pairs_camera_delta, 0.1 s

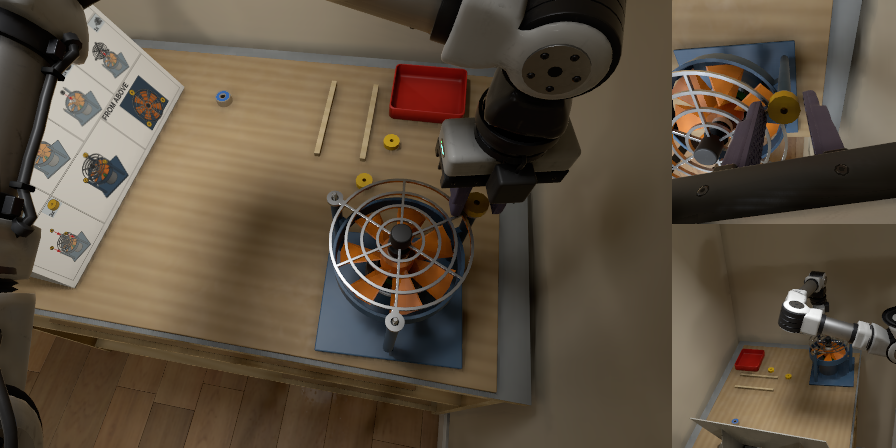R 159 -24 466, 6 44 89, 100 -5 -4, 35. Base. Camera 605, -6 -44 -90

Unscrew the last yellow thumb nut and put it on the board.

position x=+0 y=+1 z=+0 rotation rx=+1.8 ry=+14.4 rz=+28.0 | base forward=+0 left=+0 turn_left=+0.0
